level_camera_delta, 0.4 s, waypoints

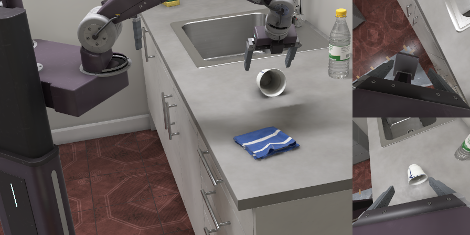R 209 666 1591, -10 85 51, 99 5 12, 110. L -231 659 1847, 0 100 0, 83 0 -55, 110. Camera 787, -4 46 89, 100 9 0

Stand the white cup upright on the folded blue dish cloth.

R514523538508483496500 L500500500
